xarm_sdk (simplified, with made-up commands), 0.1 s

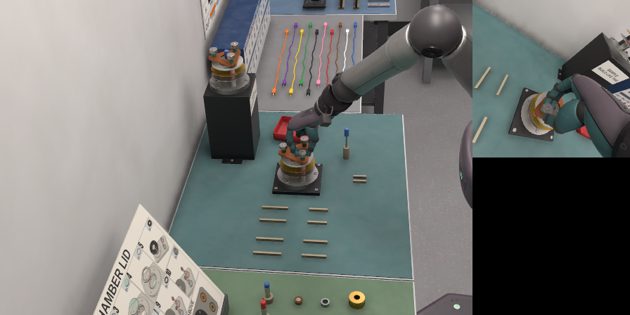R 551 -27 123, 1 0 -100, 99 -15 1, 12, tips 14 32 124, 24 60 125, 11 59 125, -10 43 56, -22 42 51. Base. Camera 308 1378 1180, 23 -77 -60, -97 -23 -8
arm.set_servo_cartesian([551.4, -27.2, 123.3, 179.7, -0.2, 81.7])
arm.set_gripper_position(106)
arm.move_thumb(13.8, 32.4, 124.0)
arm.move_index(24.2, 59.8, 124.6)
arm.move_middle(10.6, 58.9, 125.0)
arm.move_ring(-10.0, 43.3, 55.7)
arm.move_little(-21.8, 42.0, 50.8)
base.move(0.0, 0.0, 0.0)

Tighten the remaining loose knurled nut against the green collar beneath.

arm.set_servo_cartesian([551.2, -24.8, 123.8, 179.8, -0.1, 74.2])
arm.set_gripper_position(0)
arm.move_thumb(19.8, 61.5, 111.9)
arm.move_index(21.6, 48.2, 119.8)
arm.move_middle(5.5, 40.9, 115.1)
arm.move_ring(-10.2, 43.6, 55.6)
arm.move_little(-21.0, 41.1, 51.5)
